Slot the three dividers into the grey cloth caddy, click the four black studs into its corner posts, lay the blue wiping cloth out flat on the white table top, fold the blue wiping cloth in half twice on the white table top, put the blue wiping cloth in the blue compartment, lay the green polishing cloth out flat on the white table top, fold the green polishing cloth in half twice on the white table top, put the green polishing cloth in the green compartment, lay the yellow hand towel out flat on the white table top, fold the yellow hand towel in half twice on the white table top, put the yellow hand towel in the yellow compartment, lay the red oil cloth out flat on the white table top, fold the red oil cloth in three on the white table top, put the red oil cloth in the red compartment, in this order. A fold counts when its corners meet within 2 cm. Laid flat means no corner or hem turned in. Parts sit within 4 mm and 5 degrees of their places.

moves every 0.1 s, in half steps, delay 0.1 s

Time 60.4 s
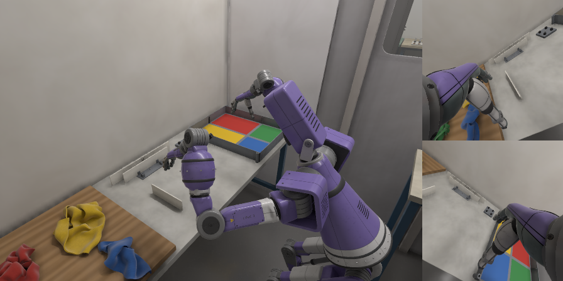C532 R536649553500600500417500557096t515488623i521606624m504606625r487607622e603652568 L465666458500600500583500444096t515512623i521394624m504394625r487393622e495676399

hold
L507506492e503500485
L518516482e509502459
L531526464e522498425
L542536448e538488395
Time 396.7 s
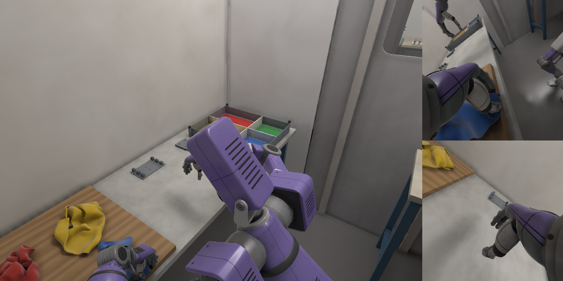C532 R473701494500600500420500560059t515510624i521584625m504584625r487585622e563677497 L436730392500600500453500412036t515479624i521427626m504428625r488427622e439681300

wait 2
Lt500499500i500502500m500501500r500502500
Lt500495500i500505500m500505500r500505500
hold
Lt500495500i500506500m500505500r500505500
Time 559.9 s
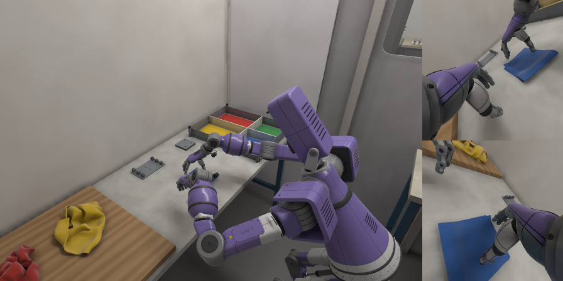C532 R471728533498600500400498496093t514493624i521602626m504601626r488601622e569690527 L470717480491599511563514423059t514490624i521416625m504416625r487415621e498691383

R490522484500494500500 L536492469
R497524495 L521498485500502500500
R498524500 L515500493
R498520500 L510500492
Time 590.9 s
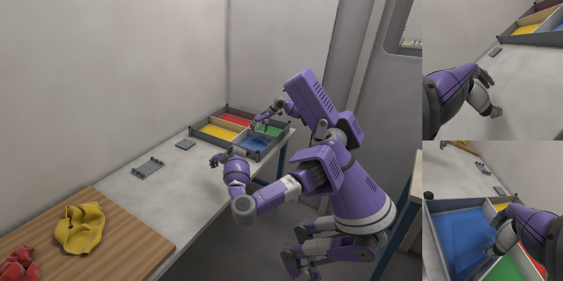C532 R573713620496600499400496507056t515512625i521582625m504582625r487583622e668687606 L507716523491599512561515422059t514490624i521416625m504416625r487415621e527688424

R504504501502532498500
R504506501500532498500t500499500i500501500
R502506502500532500500
R500506502500530500500t500499500i500501500m500501500r500501500
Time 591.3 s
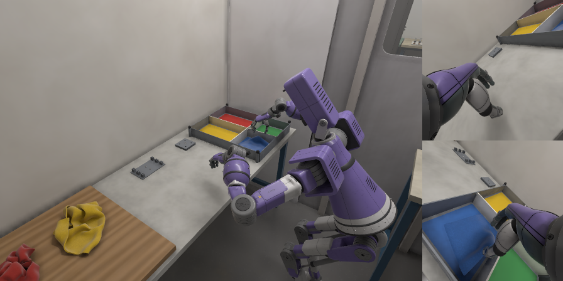C532 R574714620497600500405497531057t515511625i521583625m504583625r487584622e670687606 L507716523491599512561515422059t514490624i521416625m504416625r487415621e527688424

R502506502500532500500
R504506501500530498500
R502504502500524498500
R500502500500518500500
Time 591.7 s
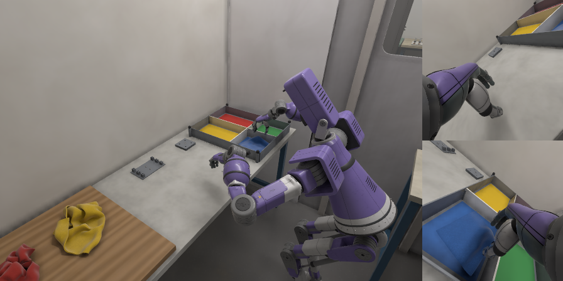C532 R575715621498600501415498552059t515510625i521584625m504584625r487584622e669687606 L507715523490599512561515422059t514490624i521416625m504416625r487415621e527688424

R500500500500510500500
hold
hold
hold
R496508501500504500500t500498500i500502500m500502500r500502500
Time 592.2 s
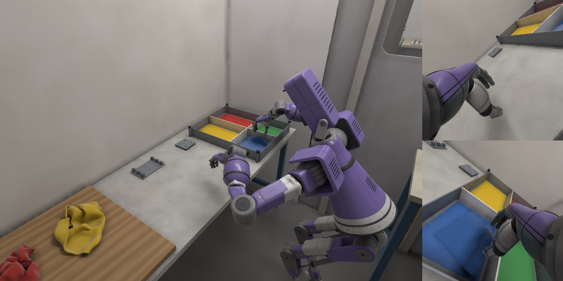C532 R575715621498600501418498557059t515510625i521584625m504584625r487584622e668688606 L507715523490599512561515422059t514490624i521416625m504416625r487415621e527688424

R494516499500508500500t500497500i500503500m500503500r500503500
R491524496500512500500t500495500i500505500m500505500r500505500e490506500
R488528494500514500500t501497500i500502500m500502500r500502500
R487530495500516500500t501494500i500506500m500506500r500506500
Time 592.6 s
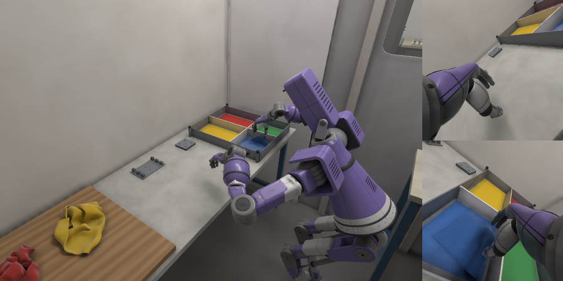C532 R573718620498600501421498562065t514507625i521587626m504587625r487587622e667689606 L507716523490599512561515422059t514490624i521416625m504416625r487415621e527688424

R487532495500518498500t500497500i500503500m500503500r500503500
R487530495500518498500t500493500i500507500m500507500r500507500
R487530495500516500500t500497500i500502500m500503500r500503500
R489528498500512500500t500495500i500505500m500505500r500505500
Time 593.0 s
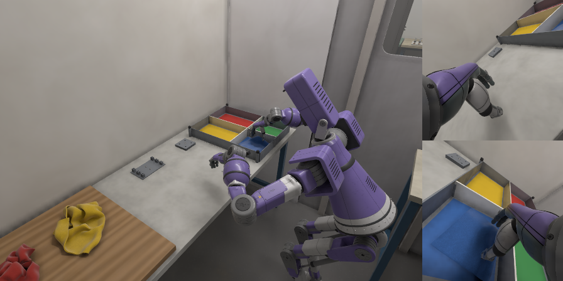C532 R570725619499600500430499571075t515502625i521592626m504592625r487593622e662693605 L507715523490599512561515422059t514490624i521416625m504416625r487415621e527688424

R494528501500508500500
R498526500
R500524500
R500524498502498500500
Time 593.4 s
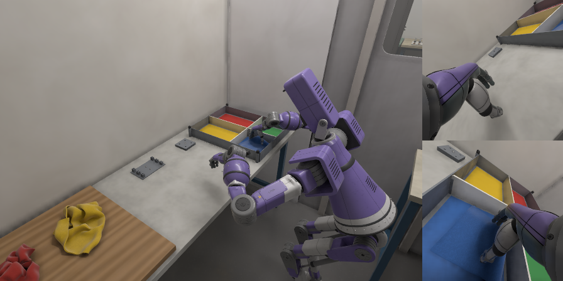C532 R569731619499600500435499576085t515497625i521597626m504597625r487597622e660696604 L507715523490599512561515422059t514490624i521416625m504416625r487415621e527688424

R497522497500496500500
R495514495500490500500
R494508493500484500500
R494504491500484500500
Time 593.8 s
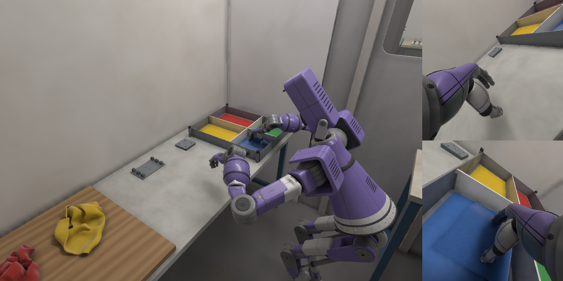C532 R568735618499600501432499573085t515497625i521597626m504597625r487598622e661698604 L507715523490599512561515422059t514490624i521416625m504416625r487415621e527688424

R492502492500484500500
R492502490500482500500i500499500
R492502490500482500500m501500501
R492502490498482500500
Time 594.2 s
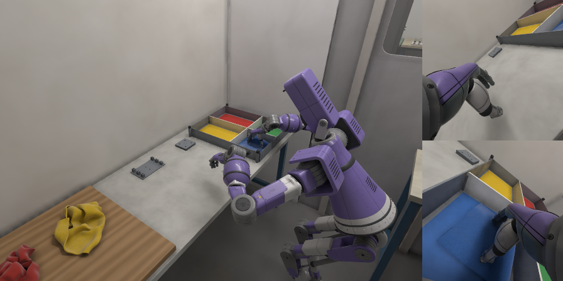C532 R567736617499600501423499564085t515497625i521597626m503597625r487598622e661698604 L507715523490599512561515422059t514490624i521416625m504416625r487415621e527688424

R492502490498484500500
R493502489500486500500
R494504491500490500500m502499500
hold
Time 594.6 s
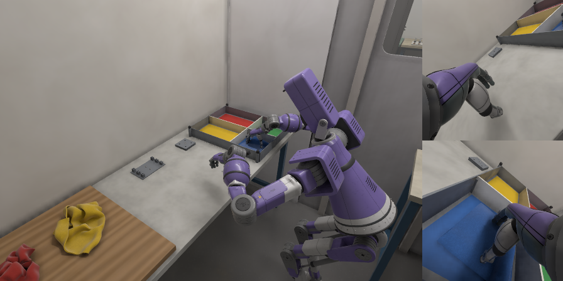C532 R565736615499600501416498554085t515497625i521597625m503597626r487598622e661697604 L507715523490599512561515422059t514490624i521416625m504416625r487415621e527688424

hold
R500502498
Rm501500500
hold
R500496500t501500499m501500499
R500486500
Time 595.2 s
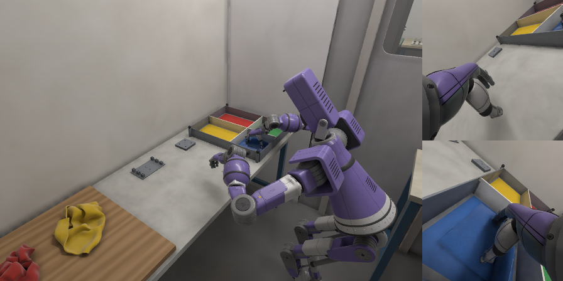C532 R565736614498600501415498553085t515497625i521597625m504597625r487598622e661697604 L507715523490599512561515422059t514490624i521416625m504416625r487415621e527688424

R500474502t501500500
R501464506500498500500t500502501i500498500m499498501r500498500e500480508
R508462510500494500500m499498501r500497500
R518462515500492500500t499504500i500498500m499497501r500498500
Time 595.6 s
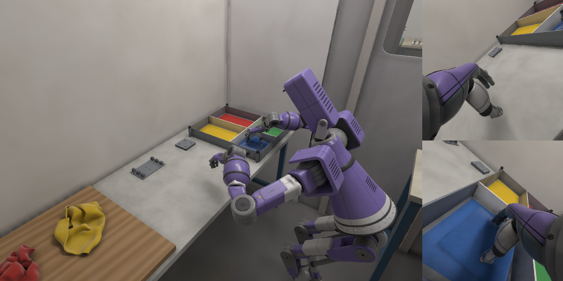C532 R565731614498600501415498552084t516497624i521596626m505596625r487597622e661695605 L507716523491599512561515422059t514490624i521416625m504416625r487415621e527688424

R527466519500488500500t500504500i500496500m499495500r500495500
R532468524498486500500i500496500
R535468529498484500500t500504500i500496500m500495500r500495500
R533470528500484500500i500496500m500495500r500495500
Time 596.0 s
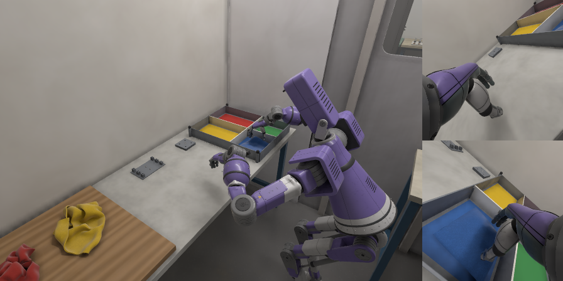C532 R570723618498600500410498544075t515502625i521592626m504591625r487592622e667690606 L507715523490599512561515422059t514490624i521416625m504416625r487415621e527688424

R530474522500488500500t500504500i500496500m500495500r500495500
R522480516500492500500t500504500i500496500m500496500r500495500
R510490508i500496500
R503498503t500499500i500500499
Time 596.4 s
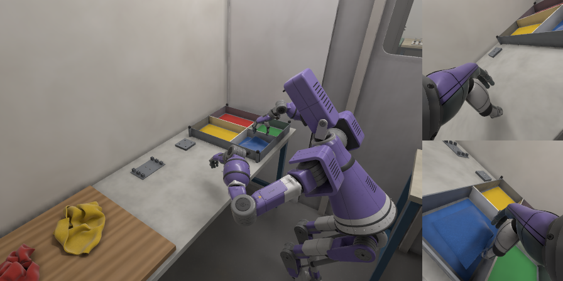C532 R576717623498600500407498536065t515506625i521587626m504586626r487586622e673685606 L507715523490599512561515422059t514490624i521416625m504416625r487415621e527688424

Rt500504500i500497500m500498500
Rt500501500i500499500m500500499
Rt500503500i500497501m500499500
Ri500501500m500501500
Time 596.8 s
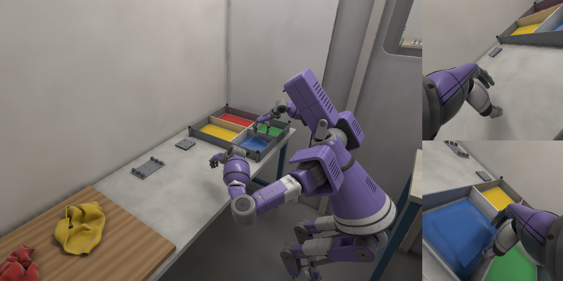C532 R577717624498600500406498535060t515509625i521584625m504584625r487585622e673685606 L507715523490599512561515422059t514490624i521416625m504416625r487415621e527688424

R496502501500502498500i500499500m500499500r500499500
R489506505500510498500t500506500i500496500m500498500
R479512509497518497500t500504500i500496500m500496500r500496500
R472518514497526495500t500504500m500498500
R469520517497532495500t500501500i500498500m500498500r500498500
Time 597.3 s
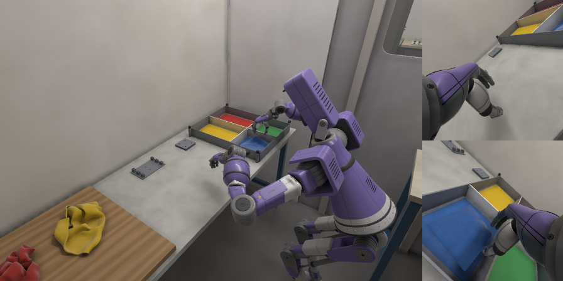C532 R574718625500600499409500542053t515513625i521581626m504582625r487583622e669687606 L507715523490599512561515422059t514490624i521416625m504416625r487415621e527688424

R469522517497534495500t500501500r500497500
R469522515497532495500t500506499i500496499m500498499r500494500
R465524516497532495500t500504500i500496500m500495500r500495500
R472524512499526496500t500504500i500496500r500496500
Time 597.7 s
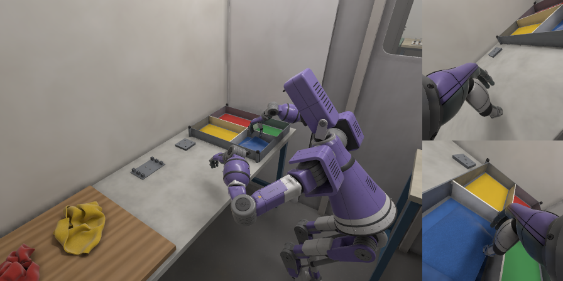C532 R568723628504600495422506563049t515515625i521578625m504580625r487579622e658691606 L507715523490599512561515422059t514490624i521416625m504416625r487415621e527688424

R485526505502514498500m500496500
R495528503t500505500i500498500m501500500
R498528500500500500500t500501500i500499500m500499500
R500526500i500501500e504502499
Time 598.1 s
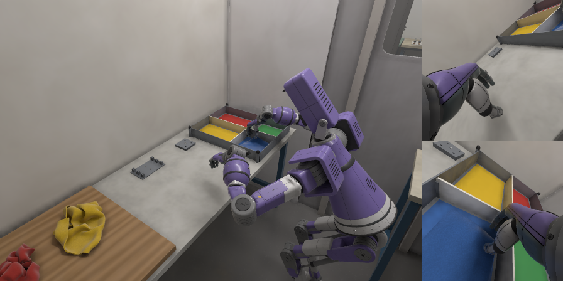C532 R564729630505600494431508572040t515520625i521574625m504575625r487575622e652694605 L507715523490599512561515422059t514490624i521416625m504416625r487415621e527688424

R500526500i500501500
R500522502
R500520500
R500512500
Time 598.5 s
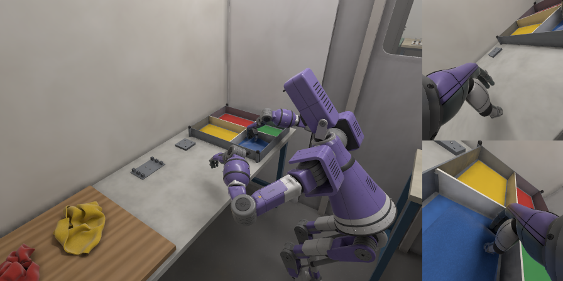C532 R564734630505600494431508572040t515520625i521575625m504575625r487575622e652695605 L507715523490599512561515422059t514490624i521416625m504416625r487415621e527688424

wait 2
Rt499500500
hold
R500502500t500502500i500499500r500496500
R500502498t501506499i500497500m500499500r500495500
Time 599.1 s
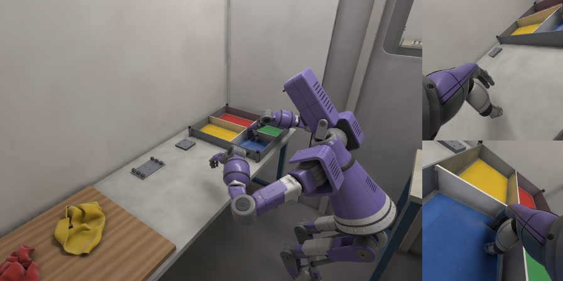C532 R564736630505600494431508572040t515519625i521575625m504575625r487575622e652696605 L507715523490599512561515422059t514490624i521416625m504416625r487415621e527688424

R502500498t501511498i500495499m500497499
R505500495t501512498i500494499m500496499r500497500
R507500494t501510498i500495499r500498500
R505500495t500507499i500496500m500497500r500497500
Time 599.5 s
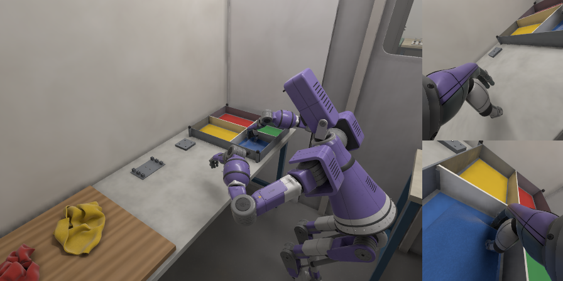C532 R564736629505600494431508572027t516529623i521570625m504572624r487569622e653696605 L507715523490599512561515422059t514490624i521416625m504416625r487415621e527688424

R505498495t500505499i500496499m500497500
R507498494t500504499i500496499m500497500r500497500
R507500494t500504500i500497500m500497500
R505500495t500503500r500498500
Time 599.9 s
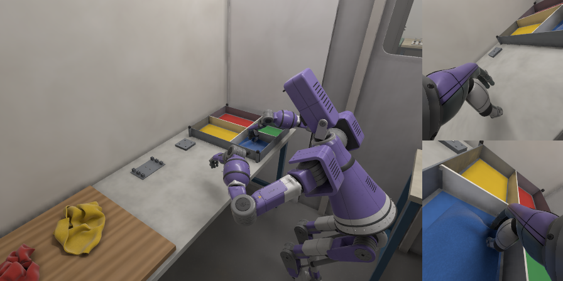C532 R566735628505600494431508572018t516534622i521565624m504569624r487566622e655695605 L507715523490599512561515422059t514490624i521416625m504416625r487415621e527688424

Rt500503500i500497500m500497500r500498500
Rt500504499i500496499m500496499r500497500
Ri500496499r500497500
Rt500504499m500497500r500497500
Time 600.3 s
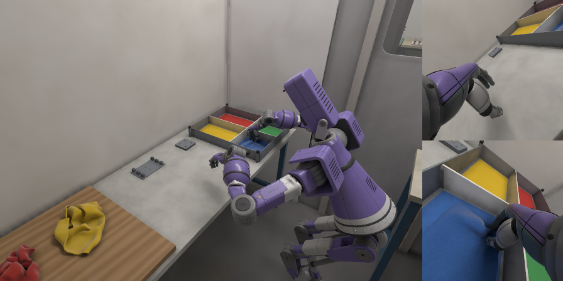C532 R566735627505600494431508572014t516536622i521563624m504566624r487564622e655695605 L507715523490599512561515422059t514490624i521416625m504416625r487415621e527688424

Ri500497500
Rm500498500
R502500500t500504499i500497499m500497499r500498500
Ri500496499
hold
Rt499504499
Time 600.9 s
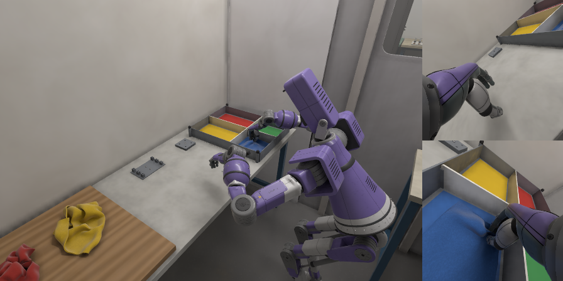C532 R566735627505600494431508572009t517538622i521560624m504563624r487561622e656695605 L507715523490599512561515422059t514490624i521416625m504416625r487415621e527688424

Rm500498500
Rr500498500
hold
Rt500504499i500497500
R500500500
R502496500505500505500t500505499m500498500
R502490498510500510500r500498499
R502484498513498513500t499505499i500497499m500498500
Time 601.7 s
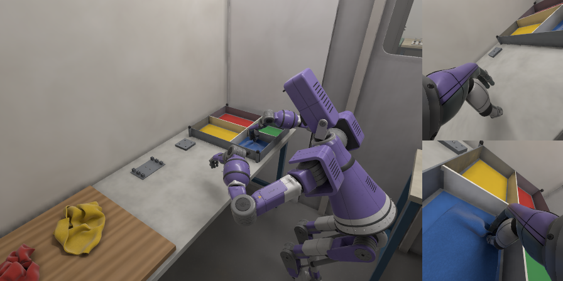C532 R566735627504600496431506572006t517539622i521559624m504562624r487559622e656695605 L507716523491599512561515422059t514490624i521416625m504416625r487415621e527688424

R500480498516496517500m500498500r500498500
R500480500518496518500t499504499
R502480500518496518500i499497500m500498500r500498500
R500478500516496517500
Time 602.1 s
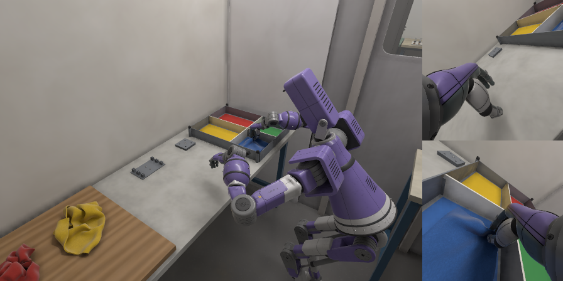C532 R566731627492599508430489570002t516542622i521558624m504560625r487557622e663695605 L507715523491599512561515422059t514490624i521416625m504416625r487415621e527688424

R498480500516498515500t500504499m500498499
R500486498513498513500i500496498m500497499r501498500
R500492498508498510500t500505498
R500496500i500496499
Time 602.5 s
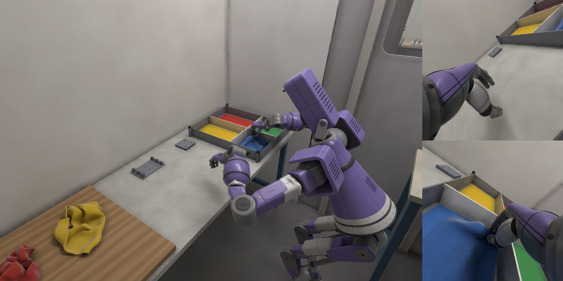C532 R565726628480596519430473566001t516541622i520557625m504559624r487556622e668695604 L507715523491599512561515422059t514490624i521416625m504416625r487415621e527688424

hold
hold
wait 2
R495500503502498502500t500504499i500497499m500499500r500501500
R490498508502496502500t500499501i500501500m500501501r499504500
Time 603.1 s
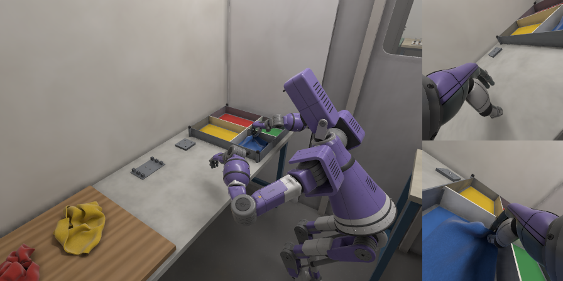C532 R565726628478595520431470566001t516541622i521556625m504558624r488554622e669695604 L507715523490599512561515422059t514490624i521416625m504416625r487415621e527688424

R490498508502496502500t499488502i500509501m500508501r500508499
R490496508503496503500t499492502i500505501m500503501r500506500
R490498508503496505500t499488501i500509501m500507500r500509500
R492500508503496503500t500488500i500510500m500510500r500511500
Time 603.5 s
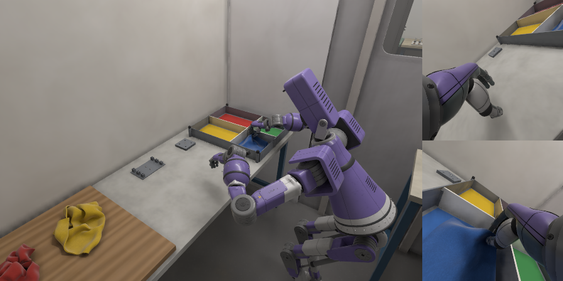C532 R563725629476595521429468563015t515533624i521562625m504563625r488561621e668695604 L507715523490599512561515422059t514490624i521416625m504416625r487415621e527688424

R495500505t500484500i500515500m500515500r500512500
Rt500487500i500512500m500513500r500512500
Rr500509500
hold
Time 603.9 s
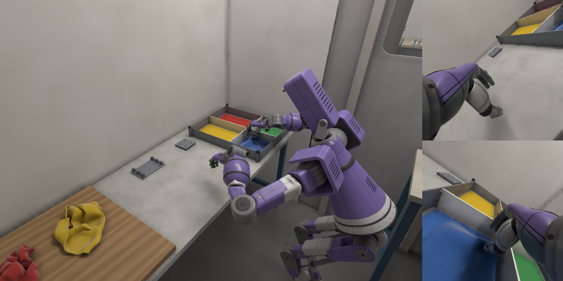C532 R562725631474594522429466561044t515518625i521576626m504577626r488574622e667695604 L507715523490599512561515422059t514490624i521416625m504416625r487415621e527688424

hold
R503492497t500498500i500502500m500501500r500502500
R507482496
R515474493500498500500t500497500i500503500m500502500r500503500
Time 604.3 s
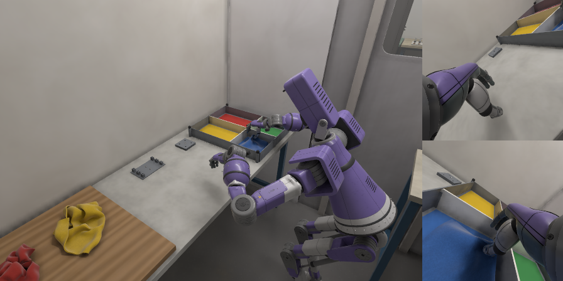C532 R562725630474594522429466561050t515514625i521579626m504580625r488580621e668695604 L507716523491599512561515422059t514490624i521416625m504416625r487415621e527688424

R520474489500496498500r500502500
R523476491494488491500m500502500r500502500
R521482491490480484500t500498500i500502500m500502500r500502500
R519486492489476480500
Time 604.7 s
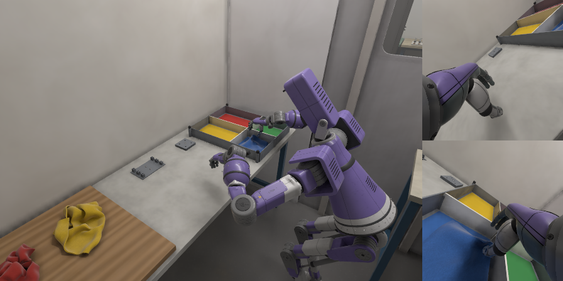C532 R566719628476595520425469559055t515512625i521582626m504582625r488582621e671691604 L507715523490599512561515422059t514490624i521416625m504416625r487415621e527688424

R520486489487474480500m500502500
R522484489488474482500r500501500
R523484491488476482500t500499500i500501500e501474506
R517488492490480484500
